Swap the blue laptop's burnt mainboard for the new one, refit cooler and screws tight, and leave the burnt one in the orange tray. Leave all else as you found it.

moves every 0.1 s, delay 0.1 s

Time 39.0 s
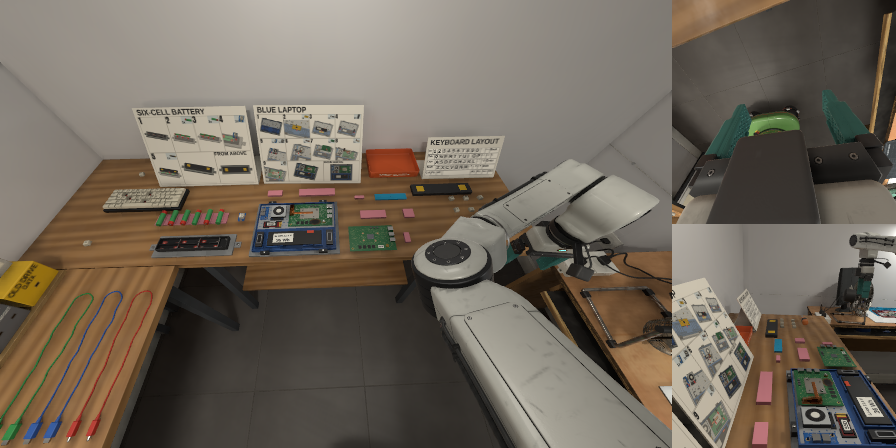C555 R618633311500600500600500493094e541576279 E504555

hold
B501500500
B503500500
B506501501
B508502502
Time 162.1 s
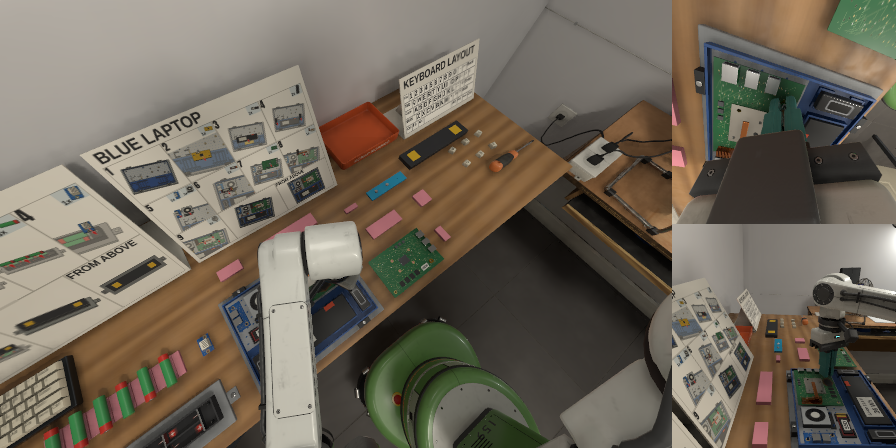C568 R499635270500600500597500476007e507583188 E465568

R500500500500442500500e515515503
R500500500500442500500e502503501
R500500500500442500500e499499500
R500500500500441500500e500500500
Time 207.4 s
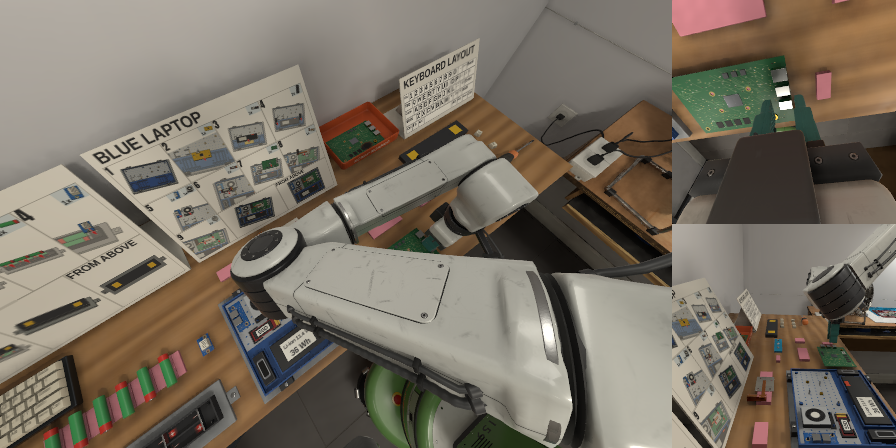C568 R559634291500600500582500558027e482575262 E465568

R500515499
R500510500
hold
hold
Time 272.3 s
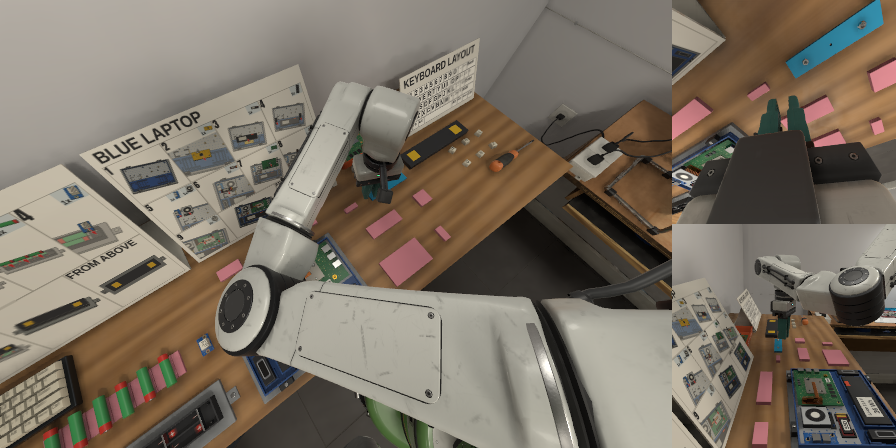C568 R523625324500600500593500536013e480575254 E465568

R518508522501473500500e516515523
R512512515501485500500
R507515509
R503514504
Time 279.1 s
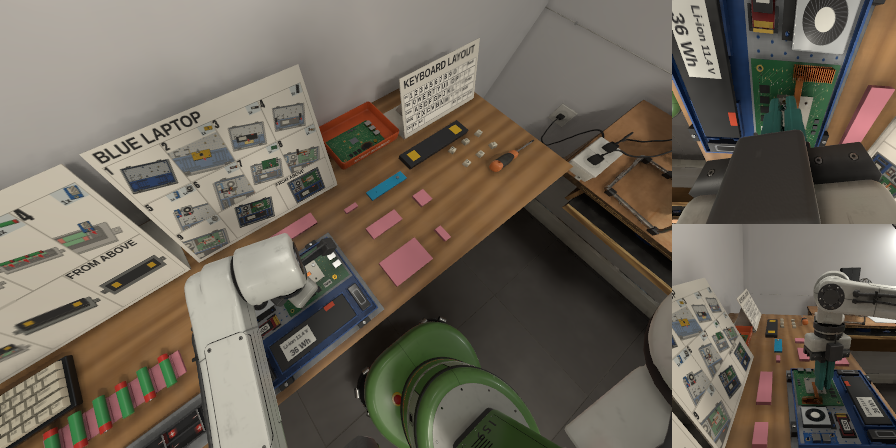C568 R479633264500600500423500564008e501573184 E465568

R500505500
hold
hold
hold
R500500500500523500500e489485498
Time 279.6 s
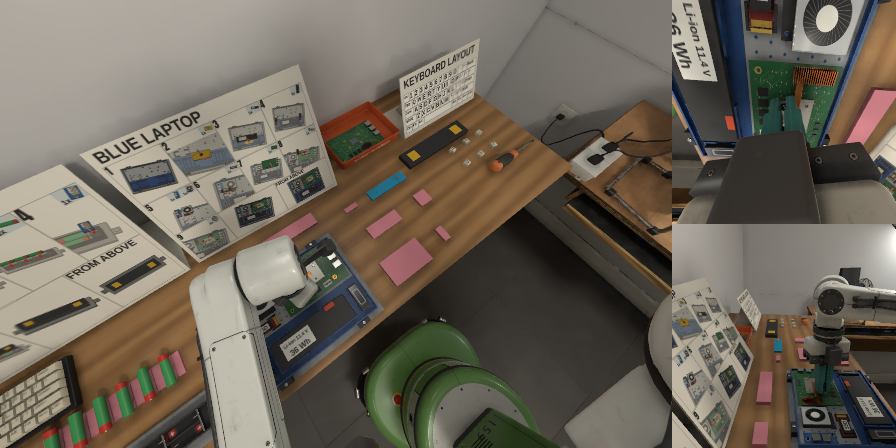C568 R479634264500600500423500564008e501574184 E465568

R500500500500546500500
R500500500500557500500
R500500500500558500500
R500500500500558500500e479468503
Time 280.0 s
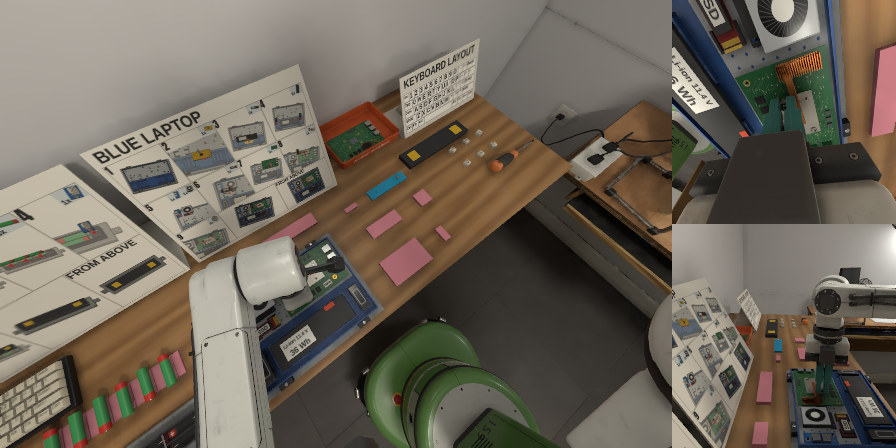C568 R479634264500600500474500597008e494563183 E465568

R500500500500557500500
R500500500500557500500
R500500500500558500500
R500500500500558500500e483472509
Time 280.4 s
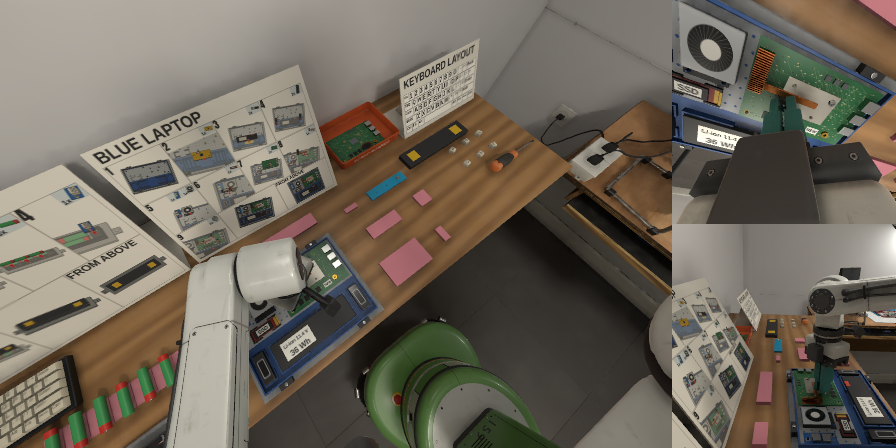C568 R479634264500600500553500585008e486551185 E465568

R500500500500557500500
R500500500500557500500
R500500500500558500500
R500500500500558500500e486474513
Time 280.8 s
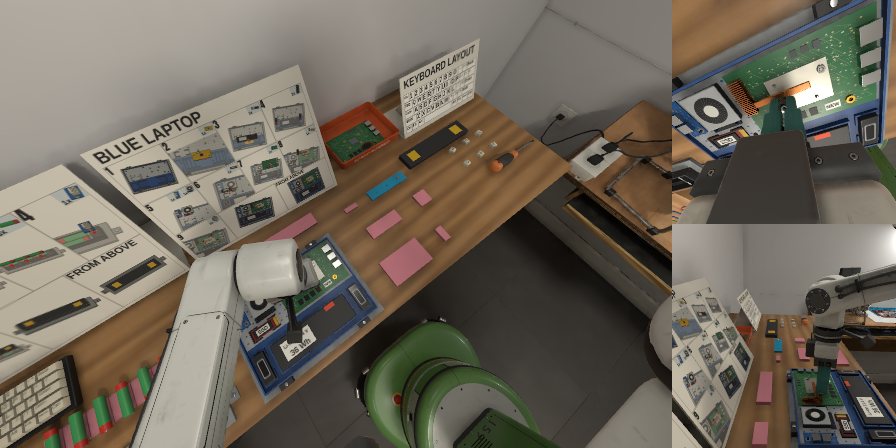C568 R479634264500600500598500519008e480541189 E465568

R500500500500557500500e489479511
R500500500500557500500e495491506
R500500500500558501500e498496502
R501500500500558501500e500501501
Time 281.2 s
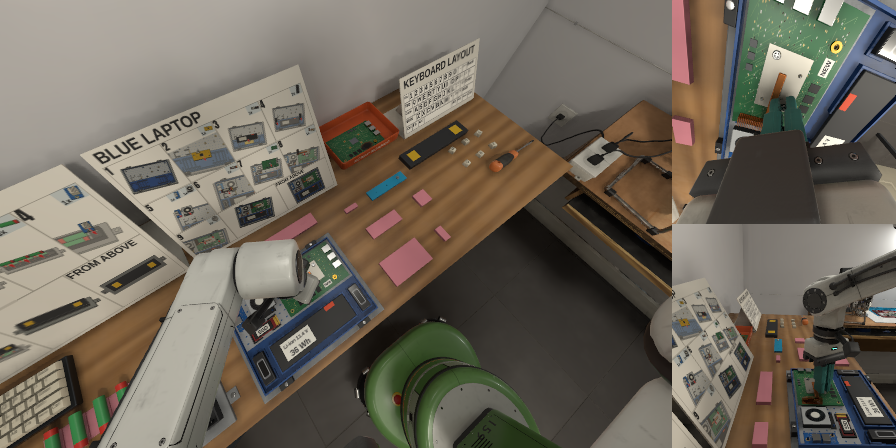C568 R479634264500600500581500441008e477535192 E465568

R500500500500557500500e501503500
R500500500500557500500e500500500
R500500500500558500500e501503500
R500500500500558500500e499498501
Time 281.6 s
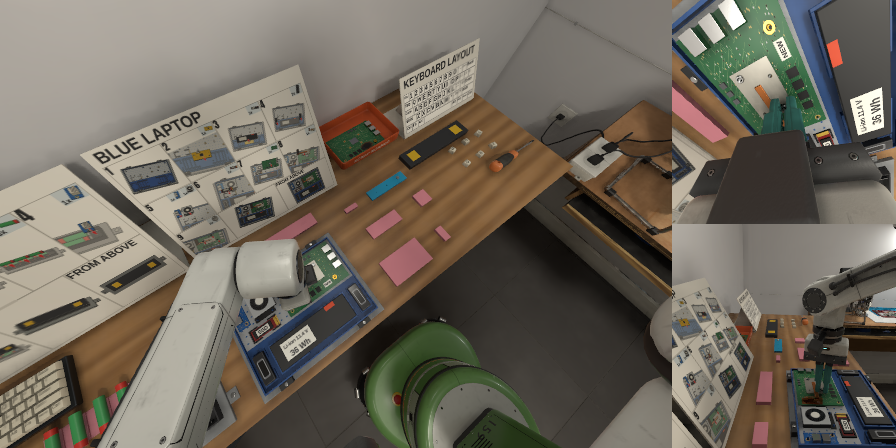C568 R479634264500600500512500401008e477535192 E465568

R500500500500557500500e500500500
R500500500500557500500e500500500
R500499500500555500500e502504498
R500499500500539500500
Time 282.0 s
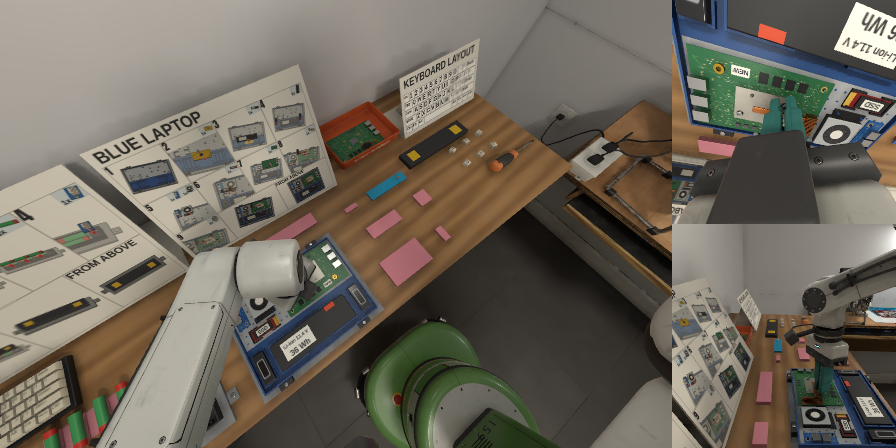C568 R479634264500600500436500423008e477535192 E465568

R501498500500521500500
R500498500500509500500
hold
hold
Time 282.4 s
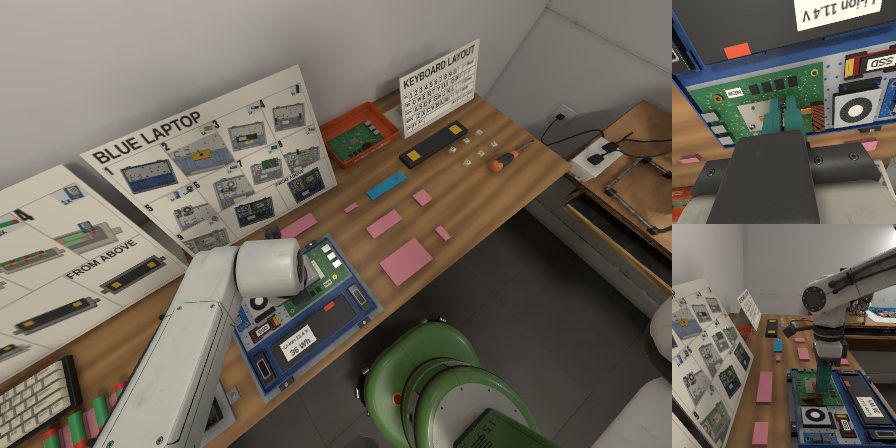C568 R479634264500600500416500445008e477534192 E465568

hold
R500501500
R500502500
R501502500
hold
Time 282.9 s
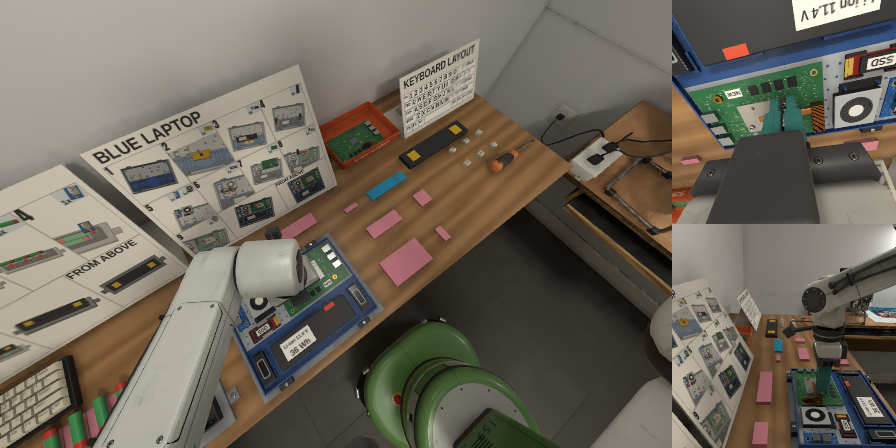C568 R479634264500600500416500445008e477534192 E465568

hold
R500501500500500500514
R500501500500500500505
hold
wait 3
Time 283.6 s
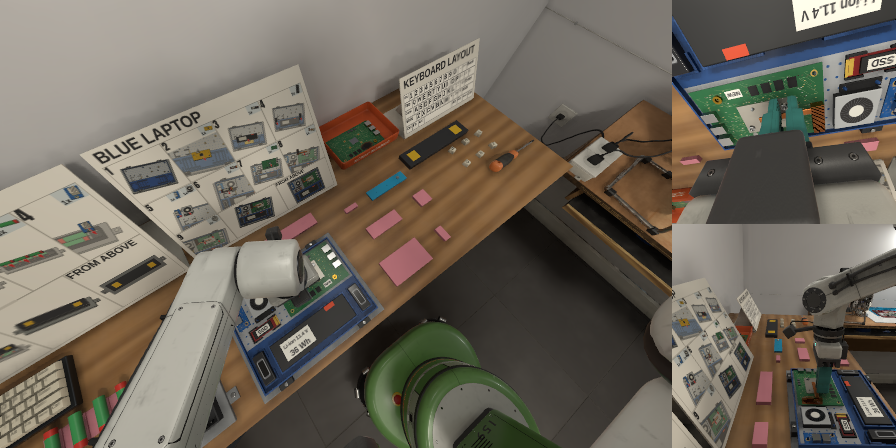C568 R479634264500600500416500445013e477534192 E465568

R500500500500488500500
R500499500500465500500
R500499500500448500500
R500499500500442500500
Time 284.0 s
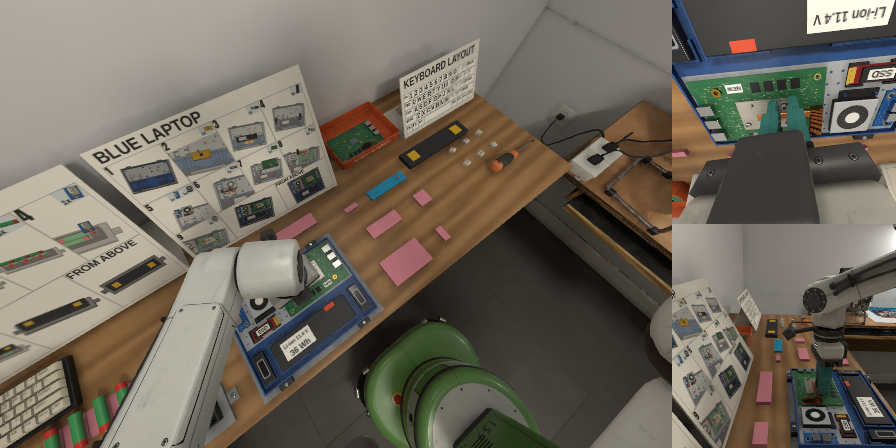C568 R479634264500600500438500422013e479539189 E465568

R501500500500442500500
R500500500500442500500
R500500500500442500500
R500500500500441500500
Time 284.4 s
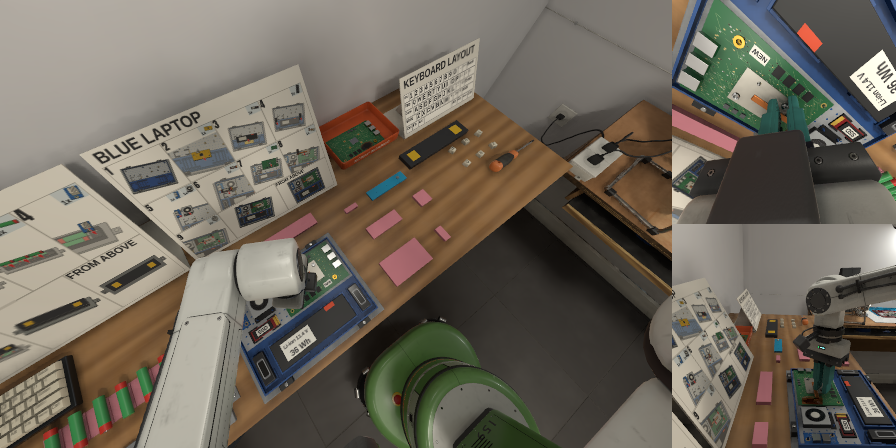C568 R479634264500600500515500401013e485549185 E465568

R501500500500441500500
R500500500500442500500
R500500500500442500500
R500500500499442500500
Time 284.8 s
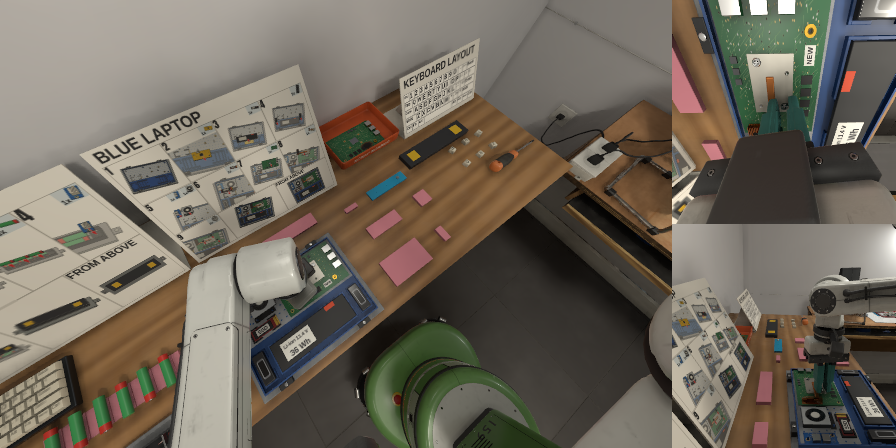C568 R479634264500600501584500445013e493561183 E465568

R500499500499442500500
R500499500500442500500
R500500500500441500500
R501500500500441500500
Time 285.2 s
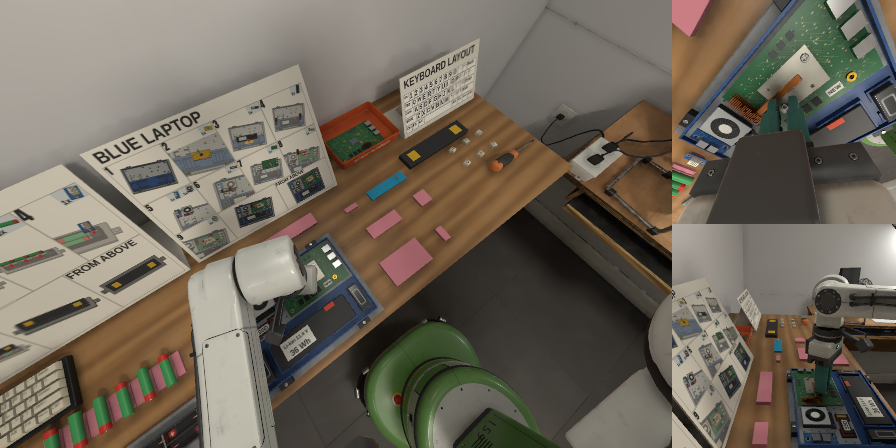C568 R479634264500600500597500525013e501574184 E465568

R501500500500442500500
R500500500500442500500
R500500500499442500500
R500500500499442500500e517521511
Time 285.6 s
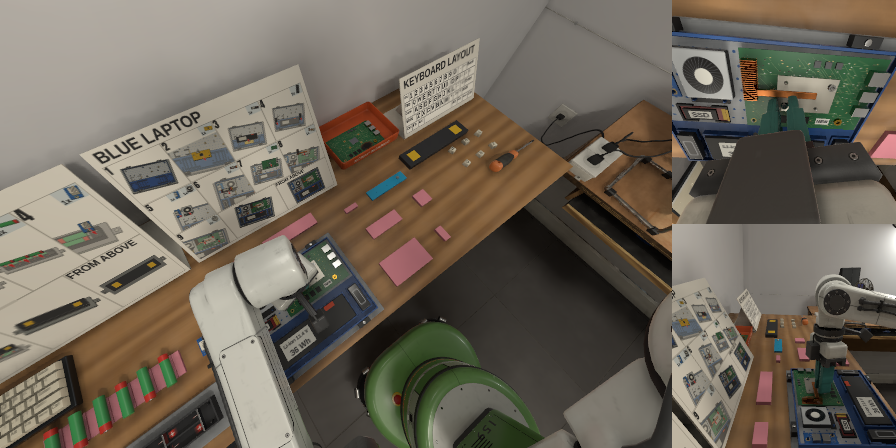C568 R479634264500600501546499589013e512587188 E465568

R500500500500442500500e506508505
R500500500500442500500e500500500
R500500500500441500500e498498499
R500500500500441500500e499499500
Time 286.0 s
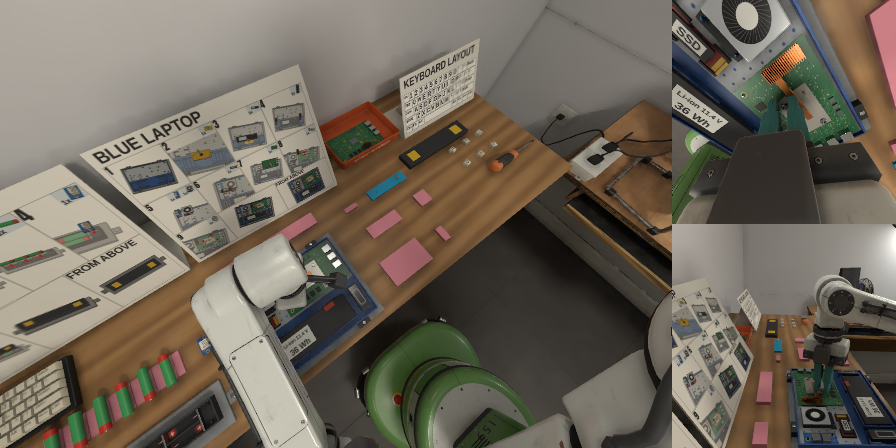C568 R479634264500600500465500594013e513589189 E465568

R500500500500454500500
R500500500500476500500e504505503
hold
hold
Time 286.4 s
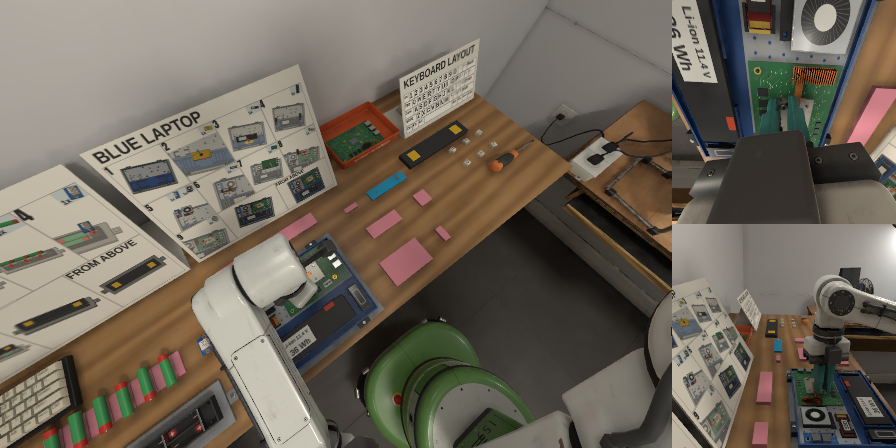C568 R479634264500600500423500563013e514590190 E465568

hold
R501500500500501500487
hold
hold
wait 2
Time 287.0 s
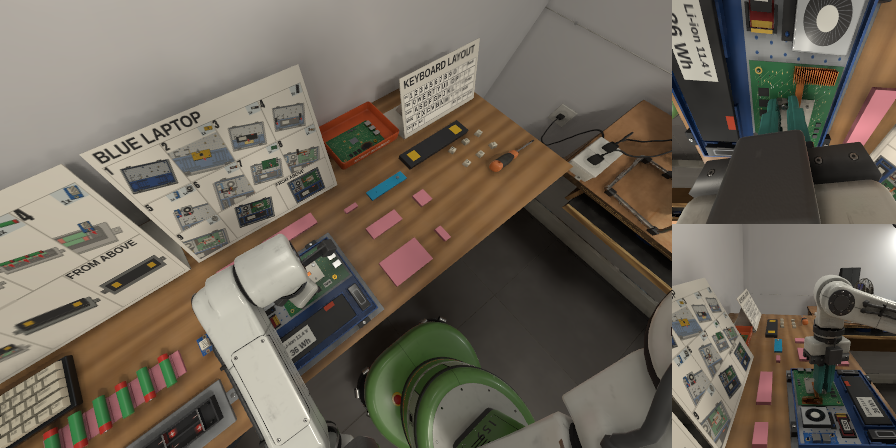C568 R479634264500600500423500564009e514590190 E465568

hold
hold
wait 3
R500500500500522500500
R500500500500545500500
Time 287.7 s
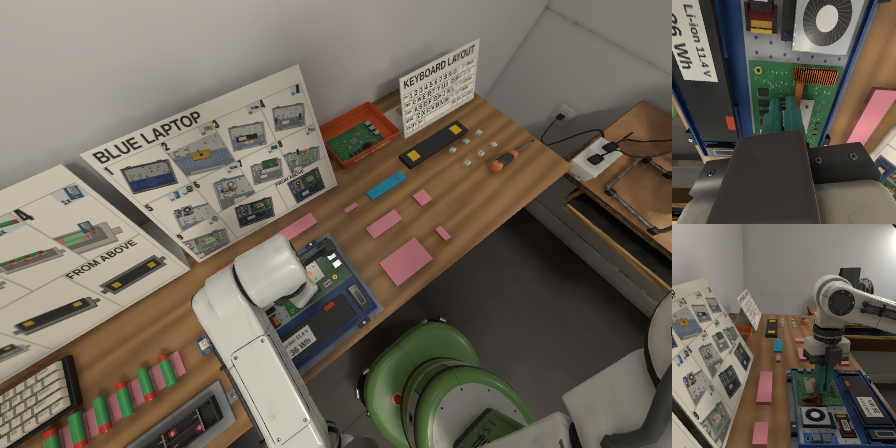C568 R479634264500600500425500566007e513589189 E465568

R500500500500557500500
R500500500500558500500e473466489
R500500500500558500500
R501500500499557500500
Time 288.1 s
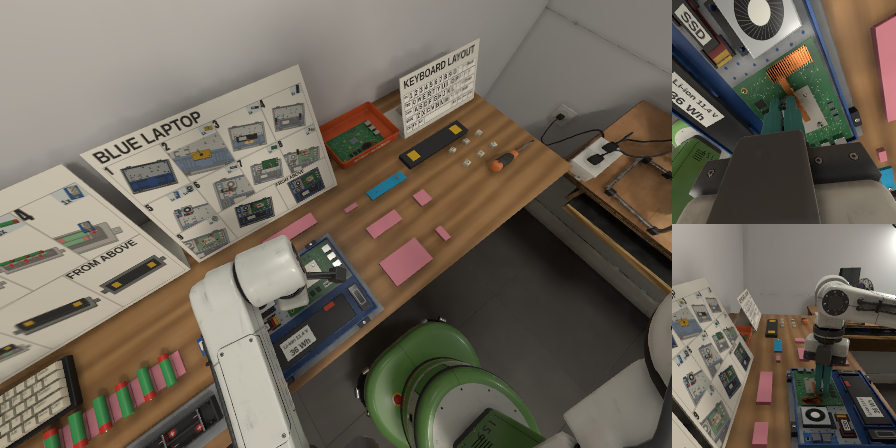C568 R479634264500600501494499600007e503575184 E465568

R501500500499557500500
R501500500499557500500
R501500500500558500500
R501500500500558500500
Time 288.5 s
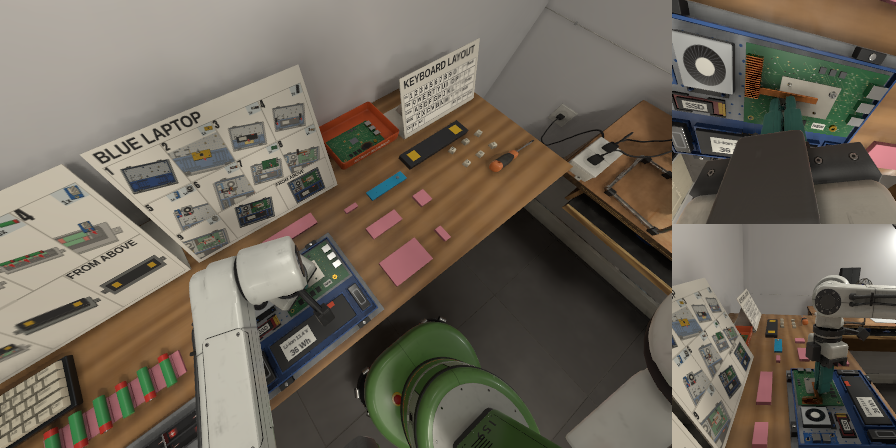C568 R479634264500600500569500573007e494563183 E465568

R501500500499558500500e478468505
R501500500499558500500
R501500500499558500500
R501500500499558500500
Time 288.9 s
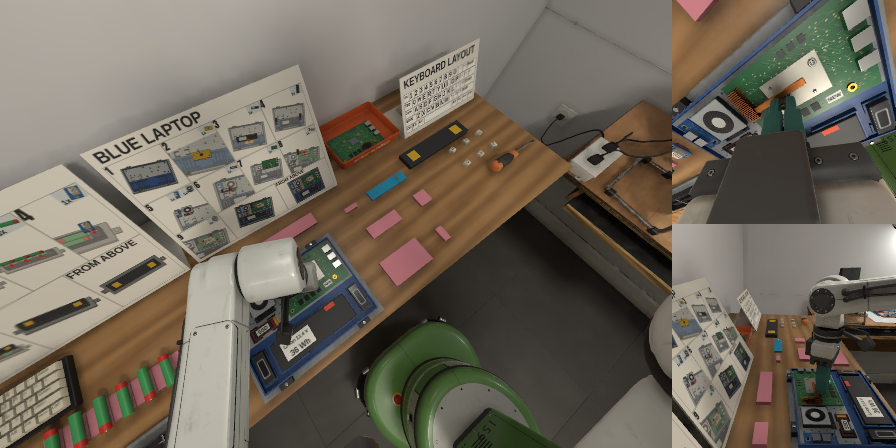C568 R479634264500600500600500499007e486551185 E465568

R501500500499558500500
R500500500499558500500
R500500500499558500500
R500500500499558500500
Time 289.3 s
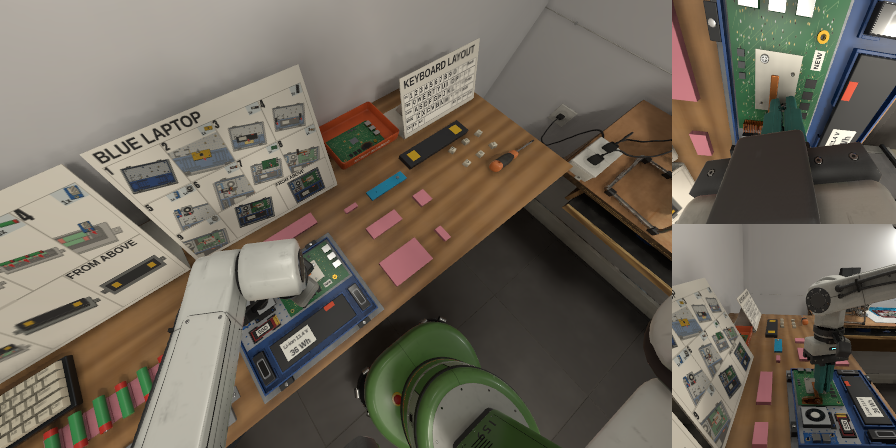C568 R479634264500600500567501426007e480540189 E465568

R500500500499558500500
R500500500499558500500e494490507
R500500500500558500500e498496503
R500500500500558499500e500501501
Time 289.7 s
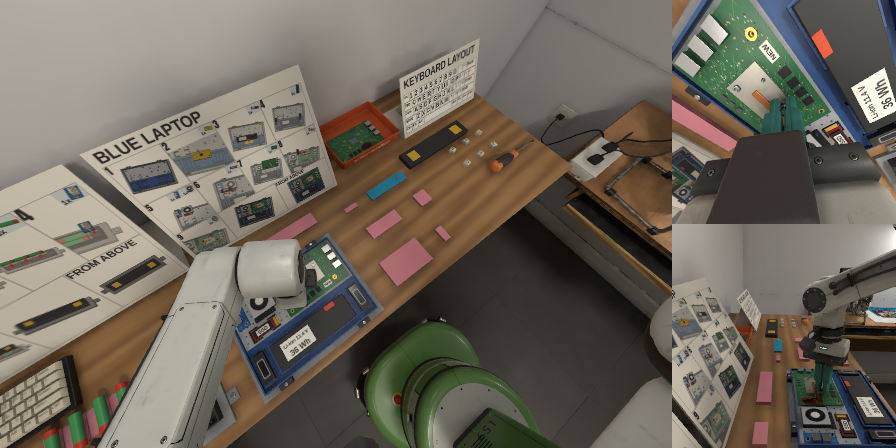C568 R479634264500600500491500400007e477535192 E465568

R500500500500558500500e501502499
R500499500500555500500e501501498
R500499500500539500500
R500498500500521500500
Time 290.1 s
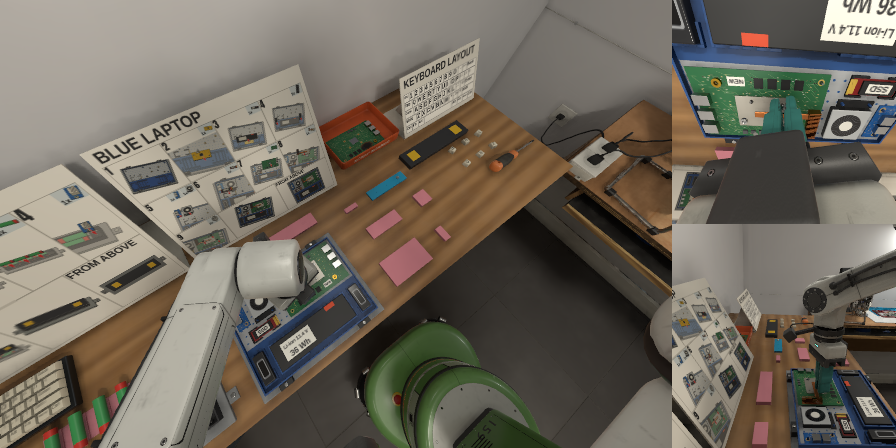C568 R479634264500600500424500435007e477535192 E465568

R500498500500509500500
hold
hold
R500498500500499500514
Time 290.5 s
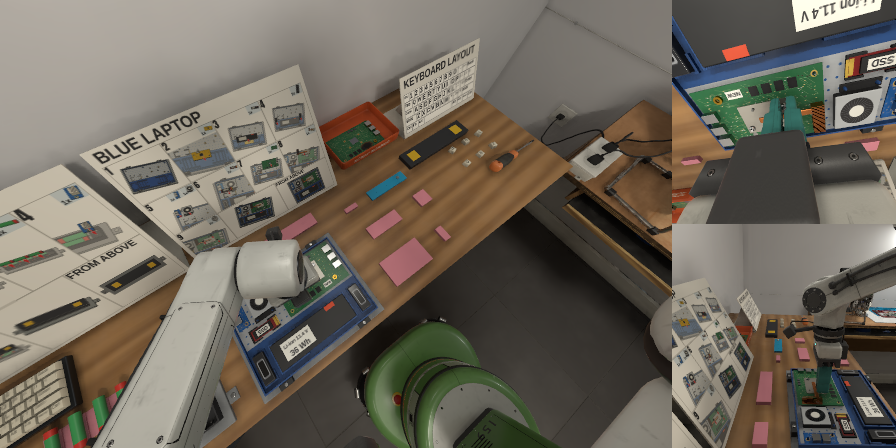C568 R479634264500600500416500446007e477534192 E465568

R500498500500499500505
R500498500500500500500
hold
hold
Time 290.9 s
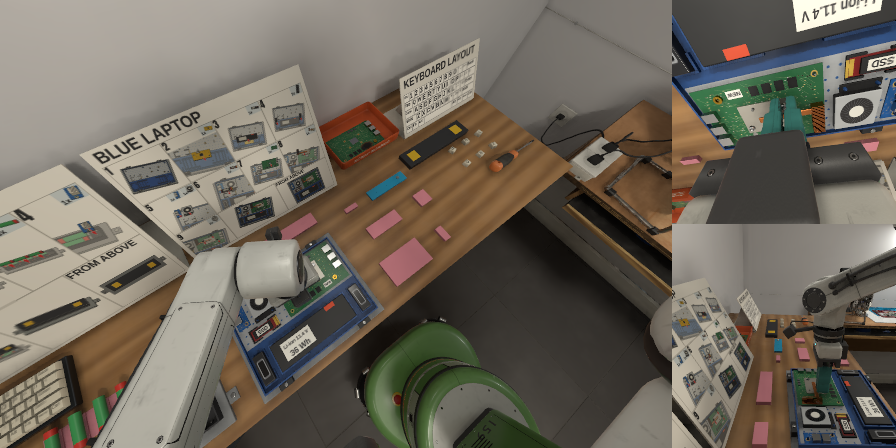C568 R479634264500600500416500445010e477534192 E465568

R501499500
R501500500500496500500
R500500500500477500500
R500500500500457500500
